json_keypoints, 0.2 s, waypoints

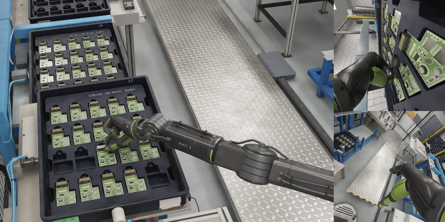R 361 23 268, 0 0 -100, 100 0 0, 96, tips 15 -12 123, 21 106 124, 4 106 125, -13 107 122, -28 104 102. L 509 845 52, 4 75 -66, -100 0 -7, 2, tips 15 -35 123, 16 -59 124, 7 -45 63, -10 -43 56, -22 -42 51. Camera -582 899 1018, 77 -17 -61, -23 -97 -1
{"right": {"points": [361.1, 22.7, 387.7, 302.8, 22.6, 267.9, 418.8, 22.4, 267.6], "thumb": [14.9, -11.9, 123.1], "index": [21.1, 105.6, 124.2], "middle": [3.9, 106.2, 125.3], "ring": [-12.6, 106.7, 121.6], "little": [-28.2, 104.3, 102.2]}, "left": {"points": [504.0, 755.2, 131.2, 498.3, 845.0, 51.1, 519.9, 845.1, 52.6], "thumb": [15.0, -35.5, 123.3], "index": [15.8, -59.0, 124.1], "middle": [6.8, -45.4, 62.9], "ring": [-10.1, -42.6, 56.1], "little": [-21.8, -41.6, 51.0]}}

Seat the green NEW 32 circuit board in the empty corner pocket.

{"right": {"points": [361.0, 21.9, 387.8, 302.9, 22.0, 267.8, 418.9, 21.9, 267.7]}, "left": {"points": [504.0, 754.7, 137.4, 499.1, 844.5, 57.3, 519.1, 844.6, 58.7], "thumb": [16.9, -50.6, 117.9], "index": [18.4, -43.9, 118.2], "middle": [6.8, -45.5, 62.9], "ring": [-10.3, -42.3, 56.4], "little": [-21.1, -41.8, 51.0]}}
